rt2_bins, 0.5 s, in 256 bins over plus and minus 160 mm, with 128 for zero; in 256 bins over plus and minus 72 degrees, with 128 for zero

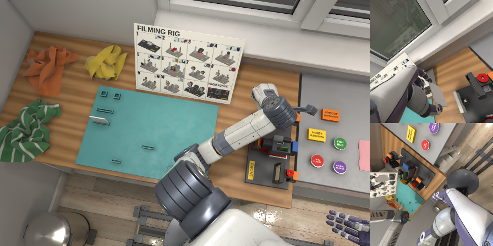R 365 -130 278, -47 88 4, 19 15 -97, 96, tips 15 -12 123, 21 106 124, 4 106 125, -13 107 122, -28 104 102. L 495 279 222, 1 2 -100, -68 -73 -2, 41, tips 15 -8 125, 15 -83 125, 7 -45 63, -10 -43 56, -22 -42 50. Base. Camera 38 188 1139, 21 23 -95, 74 -68 0

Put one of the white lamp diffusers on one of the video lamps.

0 128 128 128 128 128 128 0 128 128 128 128 128 128 128 128 128 128 128 128 128 128 128 170 82 127 128 128 114 186 128 128 128 128 128 128 128 128 128 128 128 128 128 128 128 128 128 128
